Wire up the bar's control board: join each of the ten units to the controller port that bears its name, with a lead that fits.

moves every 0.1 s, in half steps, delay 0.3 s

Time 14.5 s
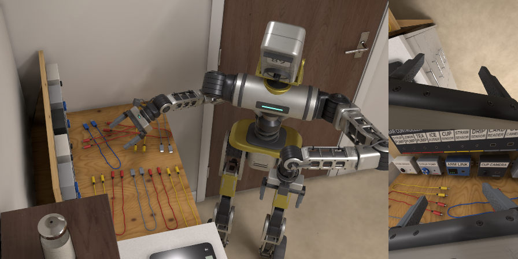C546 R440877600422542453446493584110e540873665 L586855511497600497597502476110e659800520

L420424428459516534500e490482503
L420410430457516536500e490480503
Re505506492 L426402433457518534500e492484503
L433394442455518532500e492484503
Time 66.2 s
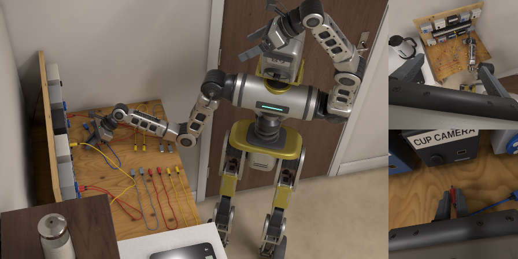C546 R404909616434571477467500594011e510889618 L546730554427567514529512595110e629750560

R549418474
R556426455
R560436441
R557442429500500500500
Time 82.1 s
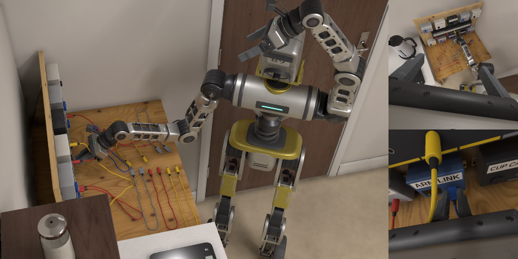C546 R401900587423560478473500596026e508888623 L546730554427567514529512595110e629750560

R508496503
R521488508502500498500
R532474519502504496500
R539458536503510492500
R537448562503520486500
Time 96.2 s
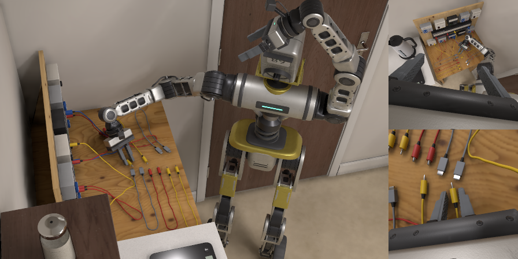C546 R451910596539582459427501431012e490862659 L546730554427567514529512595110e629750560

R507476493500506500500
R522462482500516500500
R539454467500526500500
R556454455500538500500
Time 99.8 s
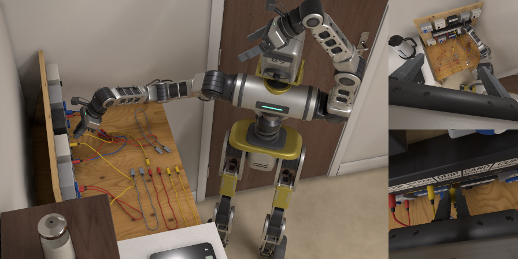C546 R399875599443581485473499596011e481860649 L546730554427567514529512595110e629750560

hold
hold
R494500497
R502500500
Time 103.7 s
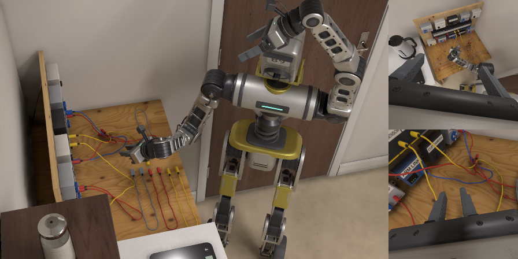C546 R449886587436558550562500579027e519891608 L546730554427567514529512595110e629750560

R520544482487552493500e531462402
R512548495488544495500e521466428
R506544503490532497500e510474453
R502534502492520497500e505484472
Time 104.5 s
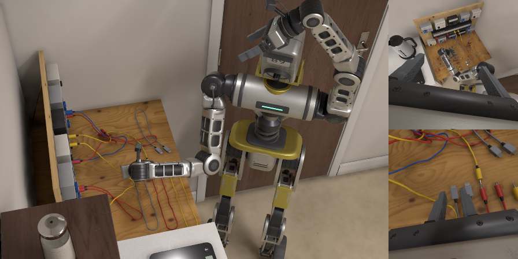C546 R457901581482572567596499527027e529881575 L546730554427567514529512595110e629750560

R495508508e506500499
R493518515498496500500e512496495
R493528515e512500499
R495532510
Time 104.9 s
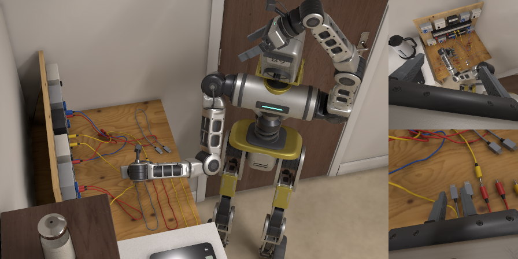C546 R457902581483573566597500525027e529880574 L546730554427567514529512595110e629750560

R497528506
R500520502
hold
hold
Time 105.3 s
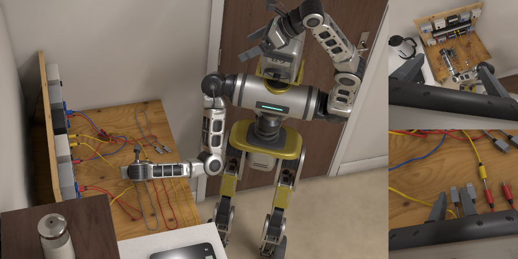C546 R455908584482573566596500526027e531881574 L546730554427567514529512595110e629750560

R500500500
hold
R500500500500500500473
hold
hold
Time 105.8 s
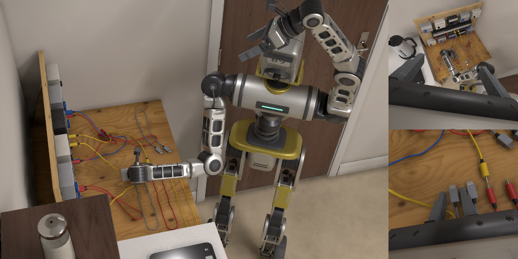C546 R455910584482573566596500526027e531881575 L546730554427567514529512595110e629750560

hold
R500498500
R500484504500498500500
R501464508500494500500
R502442518500486500500
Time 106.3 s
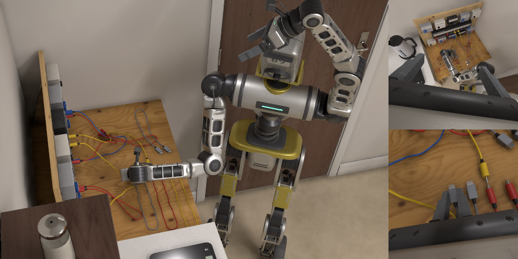C546 R455910584482573566596500526016e531881575 L546730554427567514529512595110e629750560

R499428530500478500500
R489424551498464500500
R479430570498450500500
R472444584498440498500
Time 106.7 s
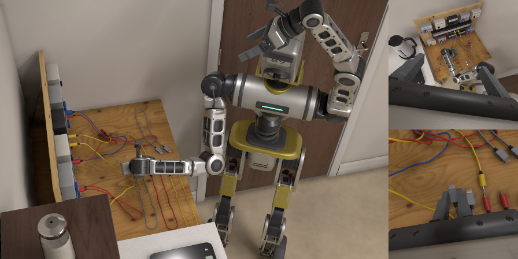C546 R455901587477574564594500534016e532881575 L546730554427567514529512595110e629750560

R468456587498438498500e488532567
R462466585498436498500
R459472579500436498500
R450480568500436500500
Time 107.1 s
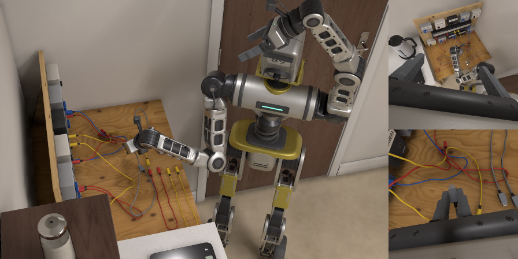C546 R451887602457575549575500566016e534885582 L546730554427567514529512595110e629750560

R441488555500436500500
R428498540502436502500
R415508524502436504500
R405522511499438506500
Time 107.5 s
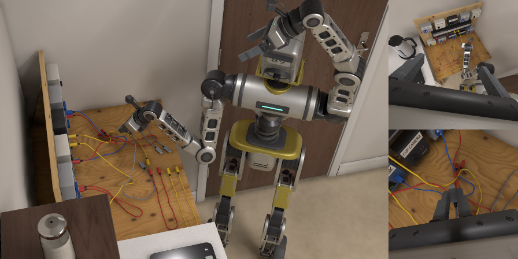C546 R439882619438576520532500595016e524891602 L546730554427567514529512595110e629750560

R397534503497442506500
R400554495498456504500
R410568492500470502500
R423564489500484502500
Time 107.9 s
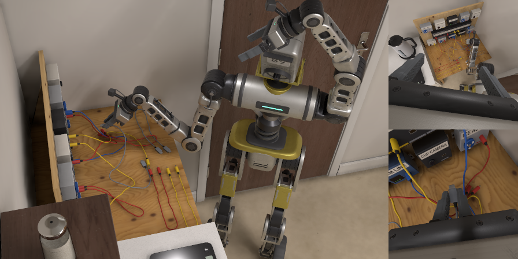C546 R420886623433574491487500599016e512890616 L546730554427567514529512595110e629750560

R435548488
R453530490500498500500
R469516491
R483508492
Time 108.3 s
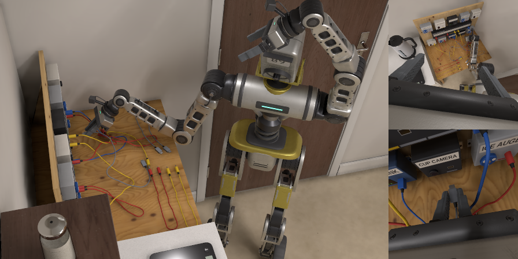C546 R403897622434573481473500596016e504887620 L546730554427567514529512595110e629750560

hold
hold
hold
hold
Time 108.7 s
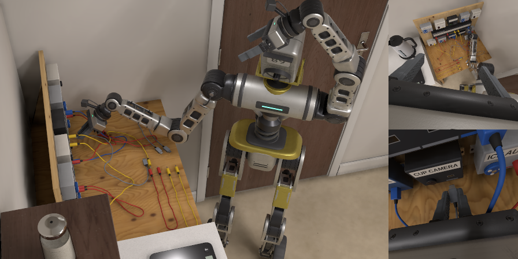C546 R398899621434573481472500596016e501886620 L546730554427567514529512595110e629750560

R498500500
R488498497
R476498494500502500500
R476500494
R482500496
R486500497
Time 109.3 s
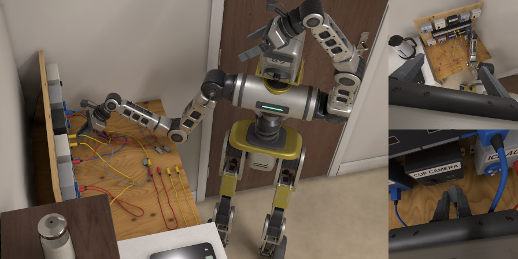C546 R396899620434573481473500596016e498885620 L546730554427567514529512595110e629750560

R486498495
R490498497
R494498497
hold
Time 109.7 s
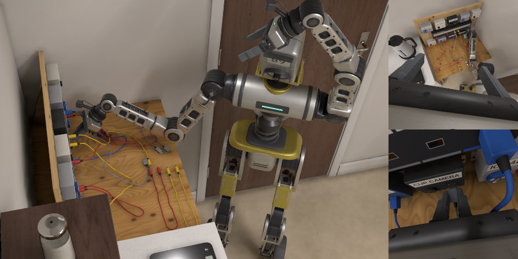C546 R393899619434573482474500596016e496883620 L546730554427567514529512595110e629750560

hold
R492498497
R488498497
R480498494
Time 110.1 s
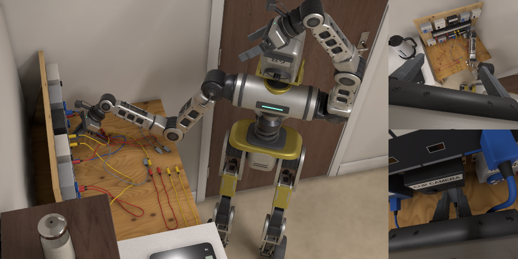C546 R392899619435574482474500596016e496883620 L546730554427567514529512595110e629750560

R475498492
hold
hold
R494498497
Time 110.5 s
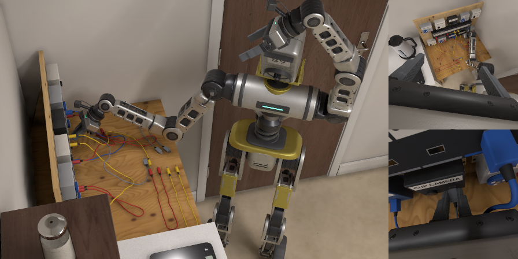C546 R392899619435574482474500596016e495883620 L546730554427566514529512595110e629750560

R504498500
R506498501500498502500
hold
R504498500
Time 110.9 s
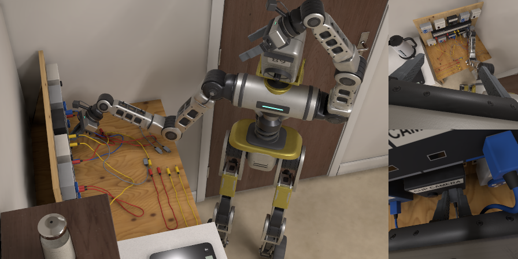C546 R391899619435574482474500597016e495883619 L546730554427567514529512595110e629750560

hold
R500500500500500500500
hold
hold
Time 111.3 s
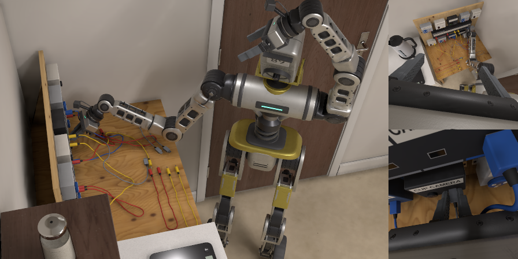C546 R391899619434573482474500596016e495883620 L546730554427567514529512595110e629750560

hold
hold
R502498500500500500510
hold
R500500500
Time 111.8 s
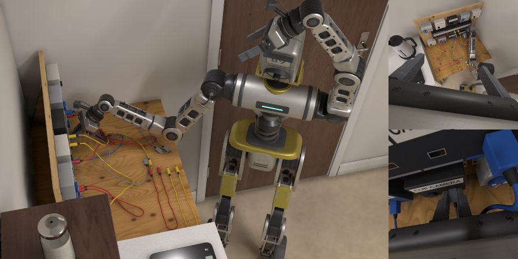C546 R391899619434573482474500596016e495883619 L546730554427567514529512595110e629750560

hold
R508498503
R524490506500498498500
R543478510500500498500
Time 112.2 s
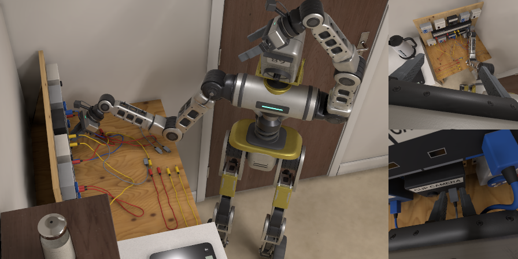C546 R391899619434573482474500597026e495883619 L546730554427567514529512595110e629750560

R561464512500504498500
R573448513500508498500
R579432511500514496500
R588430504500526496500
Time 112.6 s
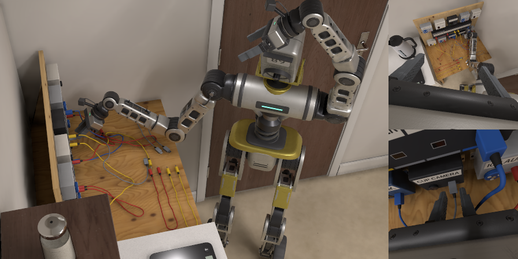C546 R398896620434573482474500597026e498884620 L546730554427567514529512595110e629750560

R597440491500542496500
R602460481501554494500
R601476475501562494500
R597492473500566496500
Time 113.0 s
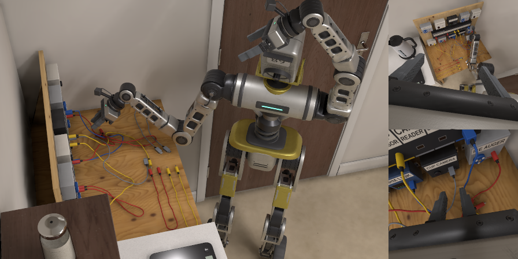C546 R418881621434575495493500600026e507889617 L546730554427567514529512595110e629750560

R591500470498568496500e556502417
R585508468498566496500e563488387
R579514467498566498500e570472370
R571524468498566498500e569464386
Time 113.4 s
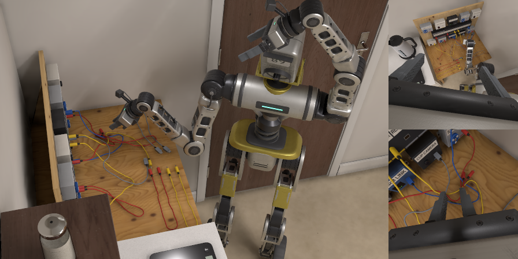C546 R436878617439576522533500594026e515890608 L546730554427567514529512595110e629750560

R561532467498566496500
R553542469498566496500
R545554470498566498500
R536564475498560498500
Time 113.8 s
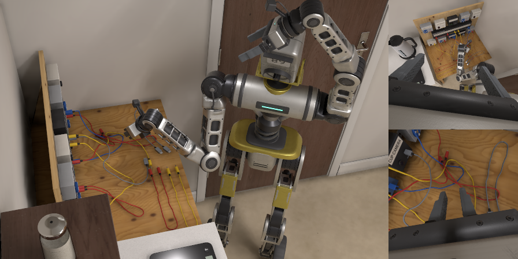C546 R454883609461579548577500564026e532884581 L546730554427567514529512595110e629751560

R523570488496546498500
R512564499496530500500
R506548503496516500500
R502528502498508500500
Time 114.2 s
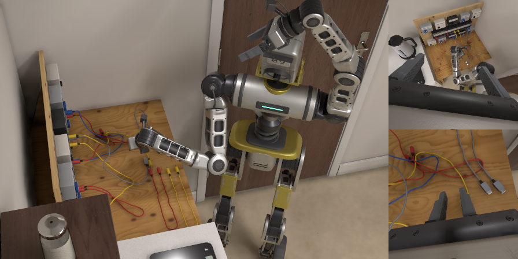C546 R462896605485580558597499526026e536881575 L546730554427567514529512595110e629751560

R500512502
hold
hold
hold
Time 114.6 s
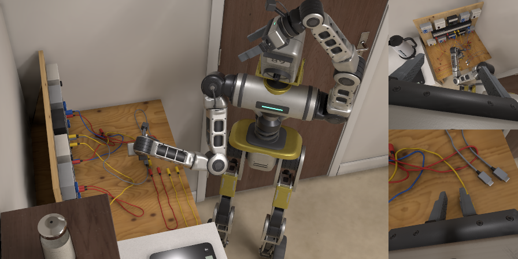C546 R462903605490581558598500518026e536881576 L546730554427567514529512595110e629751560

Re503492490
Re507474465
Re511456441
Re510446435
Re506442436
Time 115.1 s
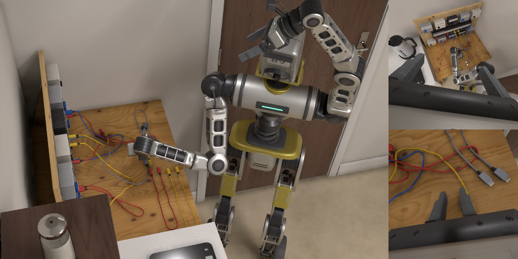C546 R462903605490581558598500518026e537879573 L546730554427567514529512595110e629750560

Re500438440
Re497436445
Re493432449
Re488430453
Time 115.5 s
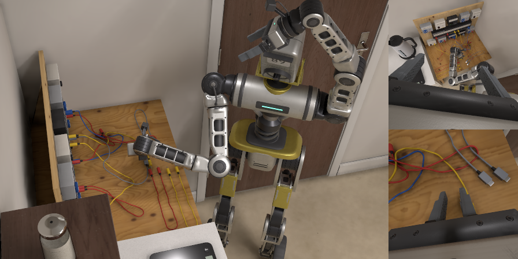C546 R462903605490581558598500518026e538870562 L546730554427567514529512595110e629750560

Re484430458
Re479430464
Re475426468
Re471424471
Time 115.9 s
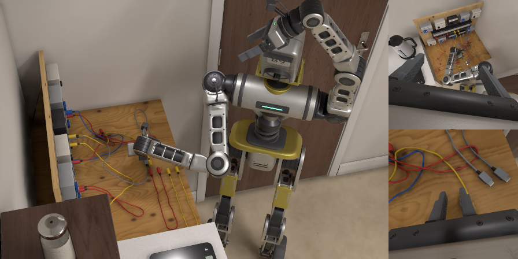C546 R462903605490581558598500518026e537856551 L546730554427567514529512595110e629750560

Re468426477
Re465424483
Re459426490
R500500500e460430494
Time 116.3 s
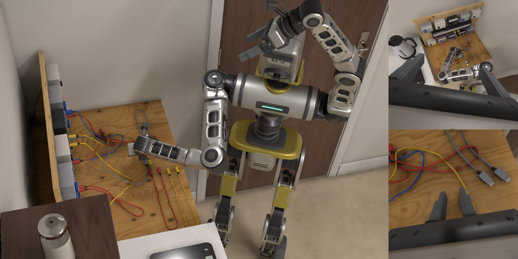C546 R462903605490581558598500518026e530837543 L546730554427566514529512595110e629751560

R500510502502498500500e474466500
R499522506502496500500e490502501
R497528508504496502500e500524502
R497528506504496502500e502524502
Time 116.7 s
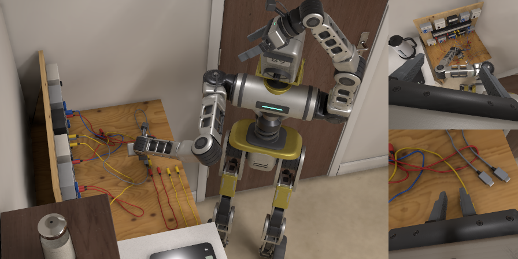C546 R462903605490581558598500518026e523825541 L546730554427567514529512595110e629750560

R502522504
R506512505502498500500
R516506505
R528502507
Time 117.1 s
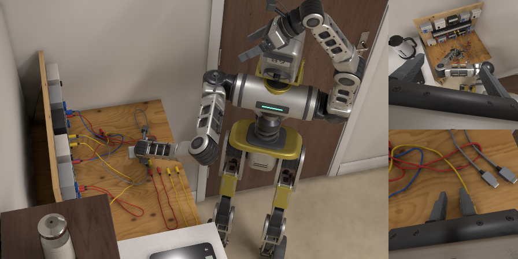C546 R462908606487579560598500521026e522827542 L546730554427567514529512595110e629750560

R535500507
R533498507
hold
R500500500
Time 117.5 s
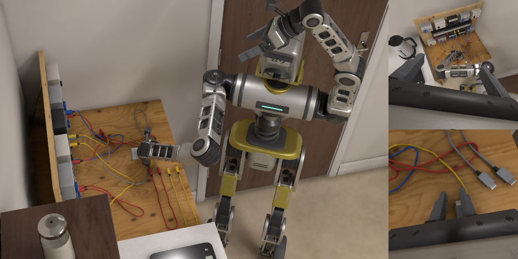C546 R466910608486579560598500522026e526828542 L546730554427567514529512595110e629750560

R482502494
R475502490
R481500484
R496500480
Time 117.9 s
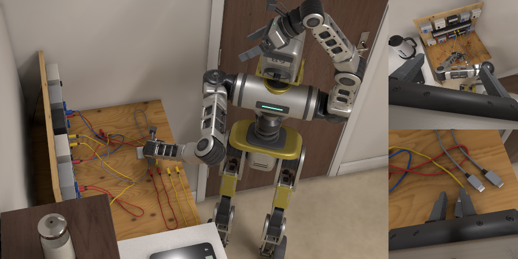C546 R469910608486579560598500522026e526828541 L546730554427567514529512595110e629750560

R504500476
R506500474
R506500474
R504500478e510494499
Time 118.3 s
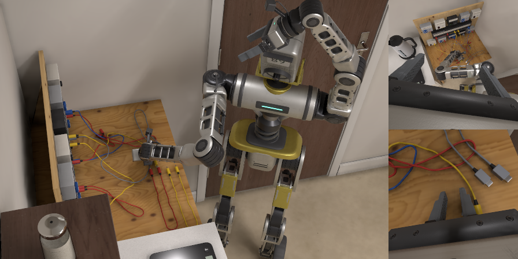C546 R466910605487579560598500522026e526829542 L546730554427567514529512595110e629750560

R503500486
hold
R500502498
R500502498
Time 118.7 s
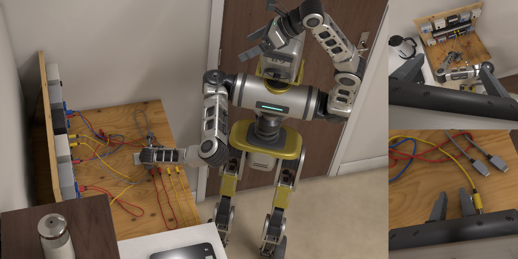C546 R467910600486579560598500522026e530828541 L546730554427567514529512595110e629750560

hold
hold
R498494500
R498484500498502500500
